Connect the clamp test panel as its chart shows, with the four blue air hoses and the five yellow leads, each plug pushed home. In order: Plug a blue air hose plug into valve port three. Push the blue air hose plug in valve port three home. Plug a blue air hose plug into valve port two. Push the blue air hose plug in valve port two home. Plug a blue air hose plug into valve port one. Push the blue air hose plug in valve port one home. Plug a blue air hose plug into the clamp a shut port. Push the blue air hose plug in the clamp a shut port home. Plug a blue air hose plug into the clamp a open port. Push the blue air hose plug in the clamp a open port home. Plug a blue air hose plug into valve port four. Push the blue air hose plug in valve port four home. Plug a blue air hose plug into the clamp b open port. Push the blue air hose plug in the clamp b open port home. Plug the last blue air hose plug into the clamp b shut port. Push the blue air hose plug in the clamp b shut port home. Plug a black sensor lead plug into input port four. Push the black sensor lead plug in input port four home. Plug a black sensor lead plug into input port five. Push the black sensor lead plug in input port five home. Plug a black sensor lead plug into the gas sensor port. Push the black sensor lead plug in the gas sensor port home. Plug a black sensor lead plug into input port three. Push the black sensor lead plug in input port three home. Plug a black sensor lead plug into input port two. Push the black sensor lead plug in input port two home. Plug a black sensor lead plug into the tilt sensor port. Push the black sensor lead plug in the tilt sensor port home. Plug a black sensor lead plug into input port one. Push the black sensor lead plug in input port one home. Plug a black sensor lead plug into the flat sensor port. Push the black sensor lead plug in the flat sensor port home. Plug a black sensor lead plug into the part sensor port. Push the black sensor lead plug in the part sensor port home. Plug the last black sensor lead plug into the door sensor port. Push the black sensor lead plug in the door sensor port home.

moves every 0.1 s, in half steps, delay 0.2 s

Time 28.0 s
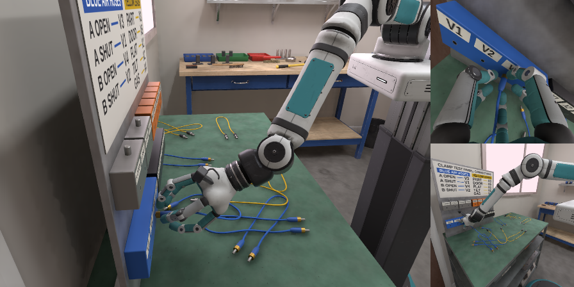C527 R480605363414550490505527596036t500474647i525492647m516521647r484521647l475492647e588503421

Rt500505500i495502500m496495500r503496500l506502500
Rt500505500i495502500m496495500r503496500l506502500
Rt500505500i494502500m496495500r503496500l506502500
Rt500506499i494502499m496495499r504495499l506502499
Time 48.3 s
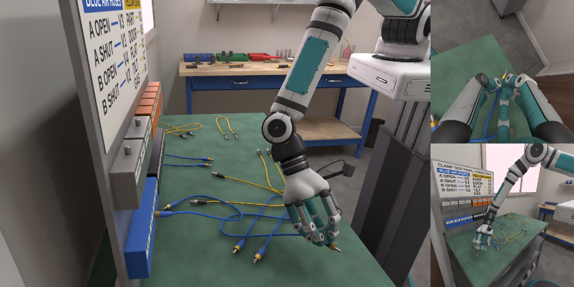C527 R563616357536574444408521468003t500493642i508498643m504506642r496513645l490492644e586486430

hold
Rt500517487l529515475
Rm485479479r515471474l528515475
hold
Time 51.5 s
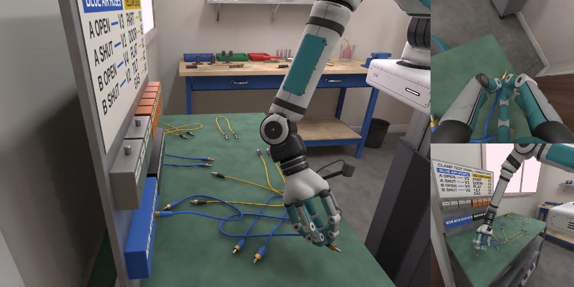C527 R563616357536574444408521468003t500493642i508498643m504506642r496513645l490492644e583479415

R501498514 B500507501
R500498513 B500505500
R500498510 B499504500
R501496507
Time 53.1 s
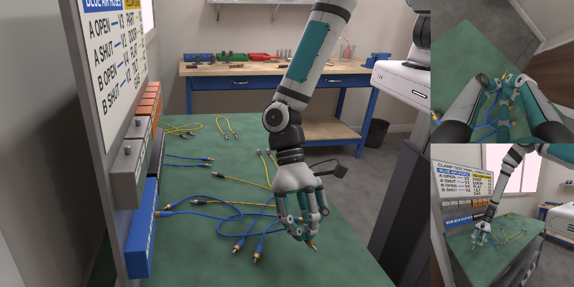C527 R550613357514580442402519502003t500493642i508498643m504506642r496513645l490492644e586472414

R453482499511550504500
R452484497511550504500
R452484497508550504500
R454484496508552504500l527515476
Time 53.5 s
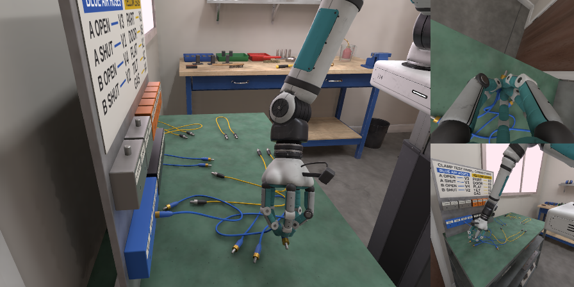C527 R539610356491585448409515540003t500493642i508498643m504506642r496513645l490492644e590468412

R452484494507552502500
R454484493504550505500
R454484493502550506500
R455486495501552504500
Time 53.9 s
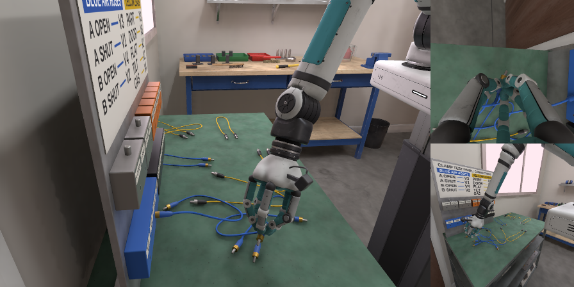C527 R527607355472587460431510572003t500493642i508498643m504506642r496513645l490492644e593466409

R454486496498552507500
R454486496495550509500
R449486494493548513500
R448488495491548515500
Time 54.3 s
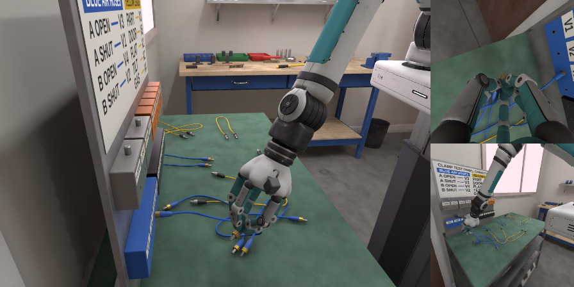C527 R516604354456586475464508593003t500493642i508498643m504506642r496513645l490492644e594468404

R446492496488550514500
R441498496485550514500
R438504495487544513500
R438506492492526509500
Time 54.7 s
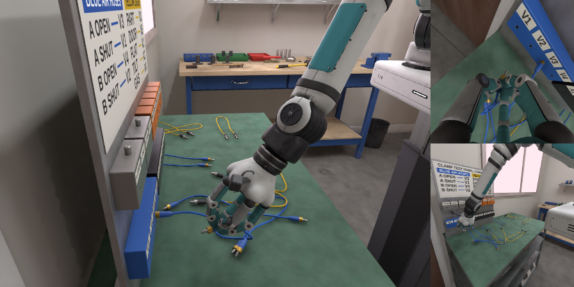C527 R504602353441580488499513599003t500493642i508498643m504506642r496513645l490492644e593474400

R443506492498510504500
R462502497
R486498501
R498494501
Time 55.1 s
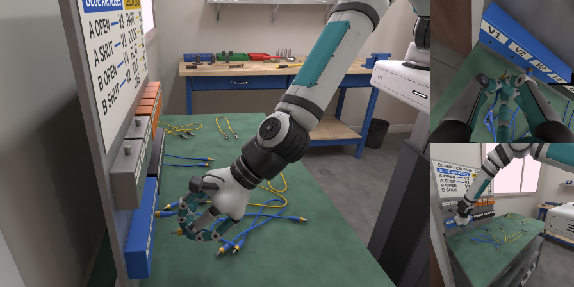C527 R490604351435576497519520596003t500493642i508498643m504506642r496513645l490492644e589484397

hold
R503498500498500501500
hold
R502498503
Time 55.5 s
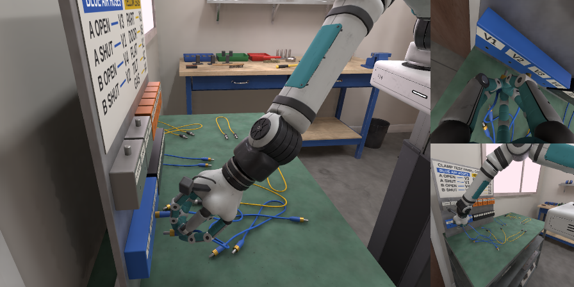C527 R488604351435576497519520596003t500493642i508498643m504506642r496513645l490492644e588486397

hold
hold
hold
hold
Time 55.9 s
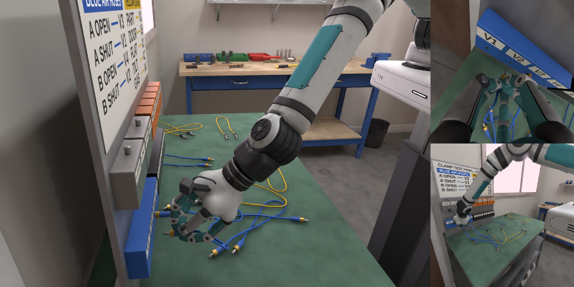C527 R488604351435576497519520596003t500493642i508498643m504506642r496513645l490492644e588486397

hold
hold
hold
R494496499502500499500
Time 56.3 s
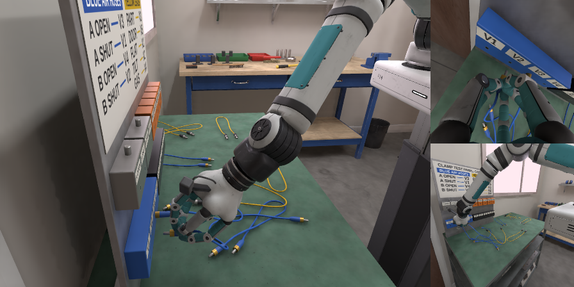C527 R488604351435576497519520596003t500493642i508498643m504506642r496513645l490492644e588486397

R485494497500500497500
R483494498500502497500
R486496498500502497500
R489496499
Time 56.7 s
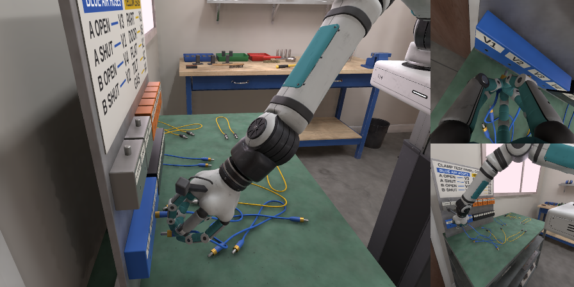C527 R486604350435576497519520596003t500493642i508498643m504506642r496513645l490492644e588487397

R491496502
R497496502
R500496503
R500498503
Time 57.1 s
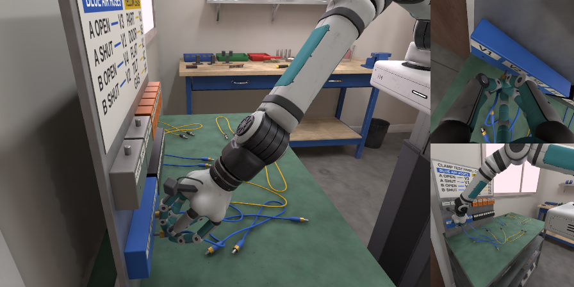C527 R483604350436577498521519596003t500493642i508498643m504506642r496513645l490492644e587490397

R500498503
R498498501
R497496502
hold
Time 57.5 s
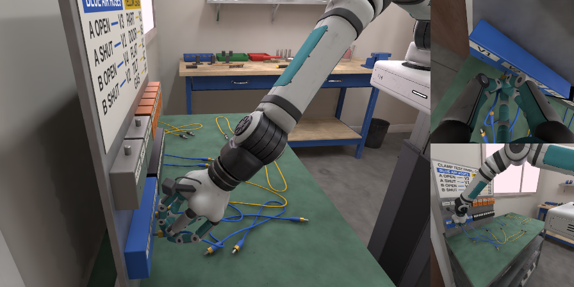C527 R482604350436577498520519596003t500493642i508498643m504506642r496513645l490492644e587490397

hold
hold
R498496501
R497496502
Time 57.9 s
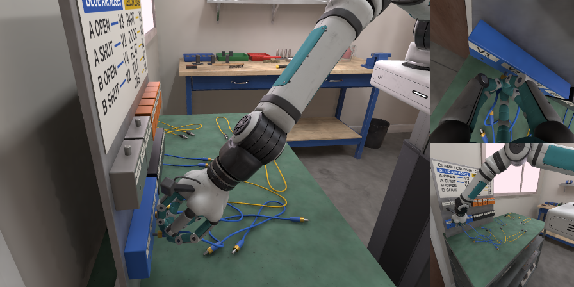C527 R482604350437577498520519596003t500493642i508498643m504506642r496513645l490492644e586490397

R497494502
hold
R497494502498500504500
R497494502498500507500
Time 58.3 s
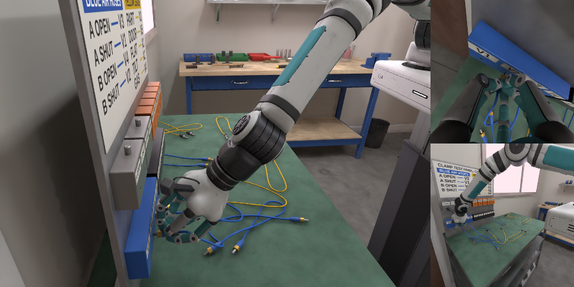C527 R482603350437577498520519596003t500493642i508498643m503506642r496513645l490492644e586490397

R498492504498500514500
R500494503499500521500
R500496503498500527500
R500496503497502528500
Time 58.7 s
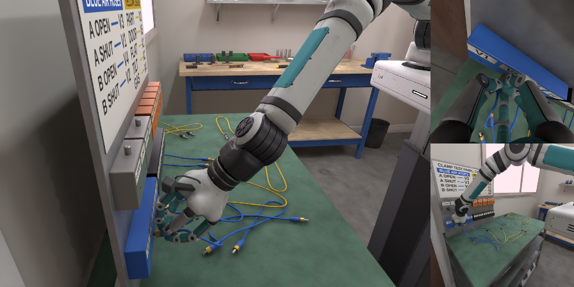C527 R481603350433574497519521596003t500493642i508498643m503506642r496513645l489492644e587490397

R498498501497502528500
R498498501495500527500
R498496501496500518500
R497492502499500508500i474508479
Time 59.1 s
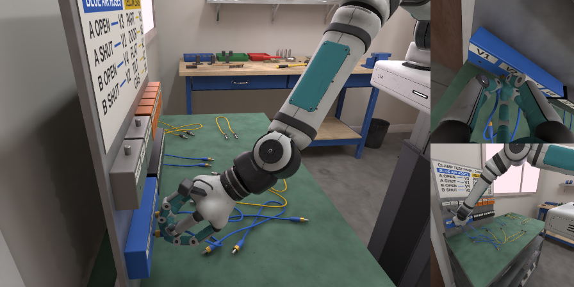C527 R482603350420561497515526595002t500493642i508498643m503506642r496513645l489492645e588491395

hold
hold
hold
Rm487480481r515472476l528515476
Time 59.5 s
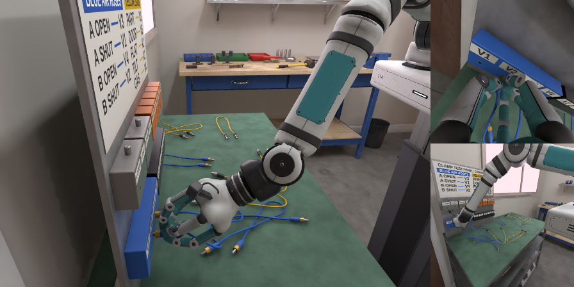C527 R482603349416555495513528595002t500493642i509498643m503506642r496513645l489492645e588492394

hold
hold
Ri475508478m487481481l527515476
Rt500514490i476507481m488482483r514474478l526513479
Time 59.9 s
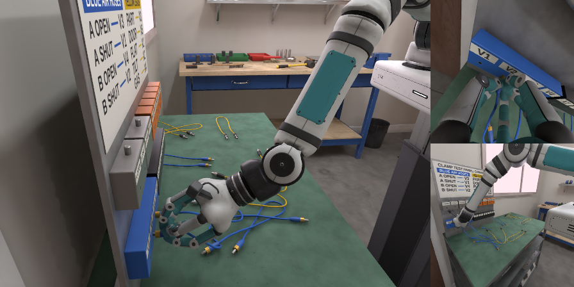C527 R482603349416555495513528595002t500493642i509498643m503506642r496513645l489492645e588492394

R497490502t500505496i487504490m494491492r508483488l516509488
R497488502t500493502i503499500m504504502r498497498l500504498
R497488502t500487504i511496503m509511505r493504501l491501502
R498490501t500491504i507498503m508509506r494502502l495502502
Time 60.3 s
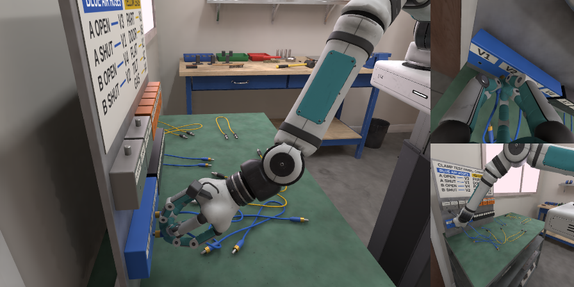C527 R482603349416555495513528595002t500492643i509497643m503506642r496513645l489492645e588492394

Rt500491502i508497502m508510504r493503501l492501501
Rt500492501i508497501m506508502r492505501l490500501
Rt500492500i508497500m505507500r491507500l488499500
Rr492507500l492499500
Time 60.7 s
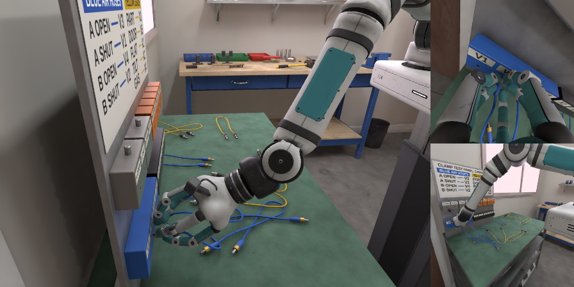C527 R481601349416554496513528595021t500481647i517494646m511514646r490516647l483493646e588492394

Rr494505500l498499500
R505498503501498502500t500498500i502499500m501502500r500501500l500499500
R509500505502494506500t500497500i503499500m502503500r501500500l500499500
R509506505502490509500l499499500
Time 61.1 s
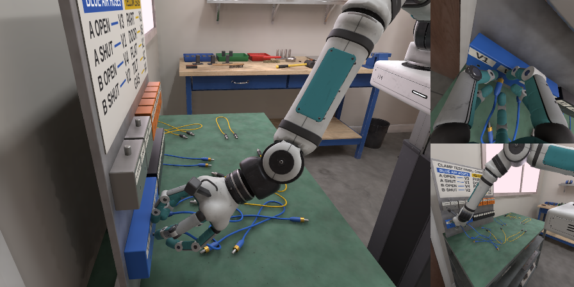C527 R481602349416554496513528595039t500474647i525492646m515521646r482523646l473492646e588492394

R504514505502490506500r501500500
R500516503500494503500t500503500i498501500m498498500r502499500l502501500
R501510502t500505500i496501500m497496500r503497500l504501500
R501504502
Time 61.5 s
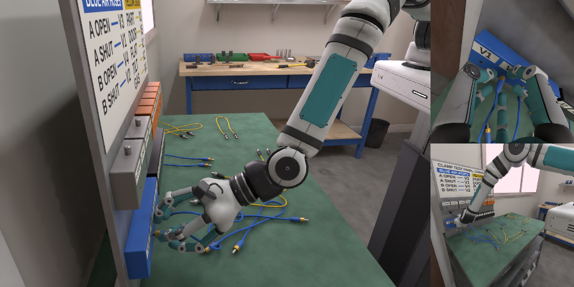C527 R482603350414551492506526596042t500471647i527491646m517523646r482524646l473491646e587493395

Rt500505500i496501500m497496500r503496500l504501500
Rt500505500i496502500m497496500r503496500l504501500
Rt500505500m497496500r503496500l504502500
Rt500505500i496502500m497496500r503496500l504502500
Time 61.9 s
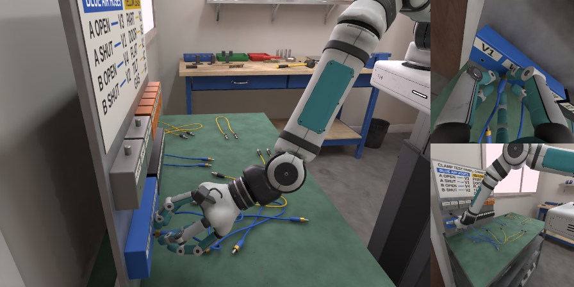C527 R482605350414550490505527596034t500475647i524492646m514520646r485521646l476492646e587494395

Rt500505500i496501500m497496500r503496500l505502500
R504496502501500502500t500505500i496501500m497496500r503496500l505501500
Rt500505500i496501500m497496500r503496500l505501500
Rt500505500i496501500m497496500r503496500l505501500
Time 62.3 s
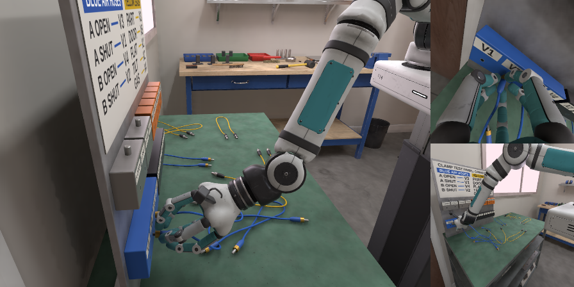C527 R482605350414550490505527596022t500482647i520494646m511515647r488516647l481494647e587494395

Rt500505500i496501500m497496500r503496500l505502500
Ri495502500m497495500r500499500l501500500
Rt500500499i495502500m498497499l500500499
R500498503i495502500m500499499
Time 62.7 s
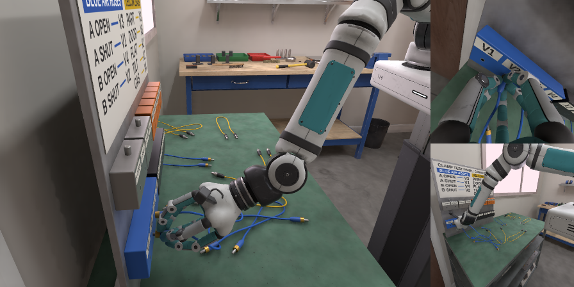C527 R482605350414550491505526596012t500487647i515495647m508511647r491513648l485495648e587494394

R497498502i495502500r500499499
R494498502t500510495i490503493m492489493r508489493l513504493
R490500503t500519489i477507482m484477482r516478482l526509483
R488502504t500527481i468510469m478469469r523469469l537512470
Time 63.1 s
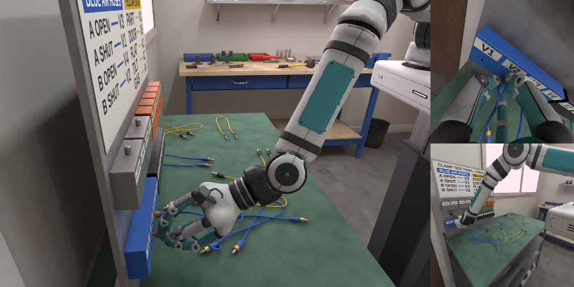C527 R482605350414550491505527596013t500487647i511496647m507511647r490514648l484495647e587494394

R487502503i467511470
R485504504i468510471
R482506504i469510473r521470471
R482508506m480470470l534513472
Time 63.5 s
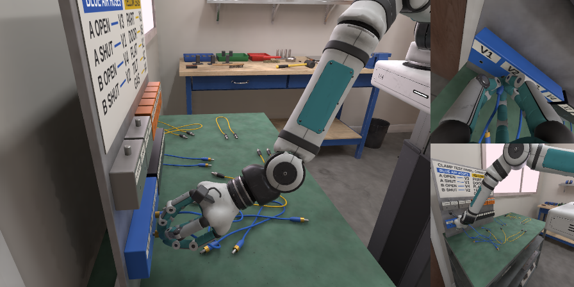C527 R481605349413549491505527596007t500491645i509497645m505508646r492512646l487495646e586495395

R485508507
R482510506i468510472l534512471
hold
hold
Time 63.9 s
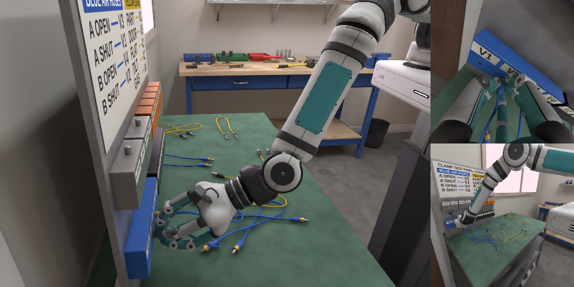C527 R480605349413549490504527596006t500491645i509497645m505508646r491512646l487495646e586496395

hold
R487508505
R491504505
R494500502
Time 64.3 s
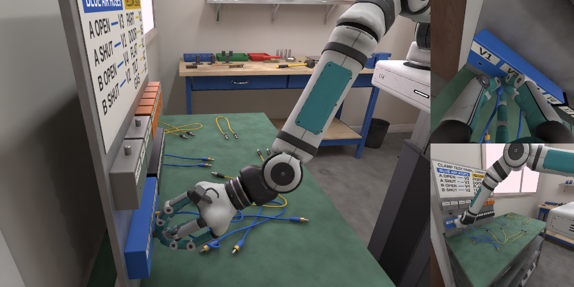C527 R480605349413549490504527596006t500491645i509497645m505508646r491512646l487495646e586496395

R497498502
hold
R498498504t500519488i475508481m484476479r517476480l527510480
Rt500507496i491503494m494491494r506491494l510504494
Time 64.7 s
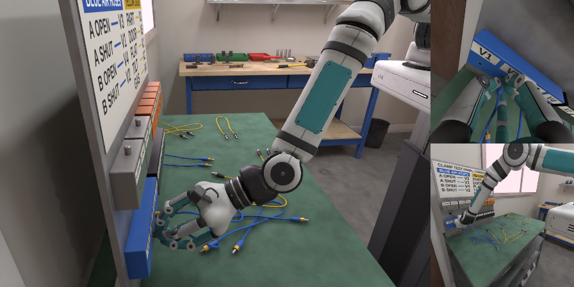C527 R480605349413549491505527596006t500491645i509497645m505508646r491512646l487495646e586495395

Rt500499500i501500500m499500500r499500500l500500501
Rm500501500l499500500
Rr500500499
Rt500500499i501500499m501500499r500500499
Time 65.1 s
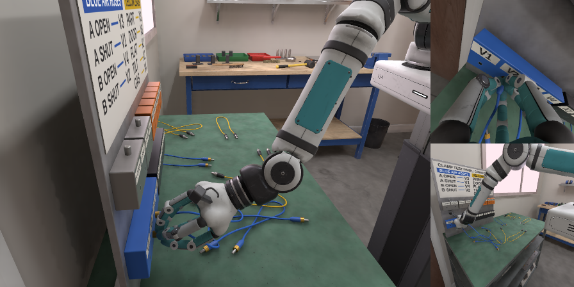C527 R480605349414549491505526596009t500490646i510497645m505509646r491513647l485494647e586495395

Rt500497499i502499499m502501499r499502499l498500499
Rt500491500i507497500m506507499r497505499l494499499
Rt500489501i507497501m507508500r496506500l492498499
Rt500493502m506506501r498503501l494499500
